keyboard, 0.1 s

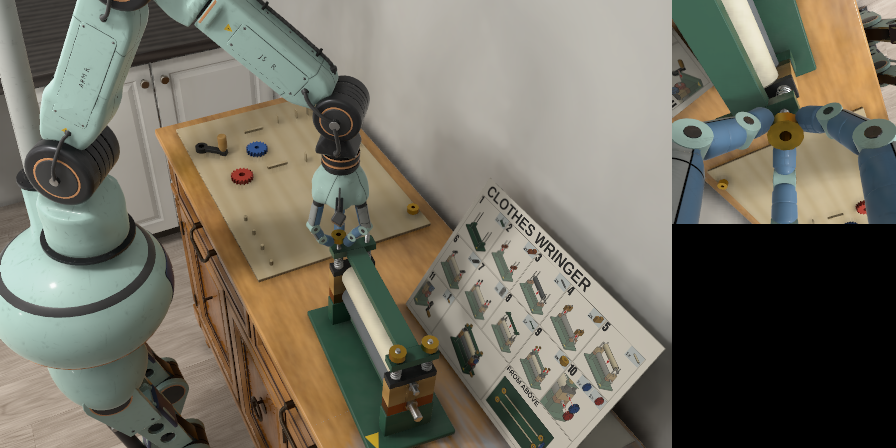R 10 834 901, 0 100 0, -85 0 53, 19, tips 0 -17 146, 16 9 146, -15 9 146. Base. Camera 1061, 0 67 74, 100 -1 0

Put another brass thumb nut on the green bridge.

> f3 x15 thumb 0 3 -1 index -3 -2 -4 middle 4 -2 -3
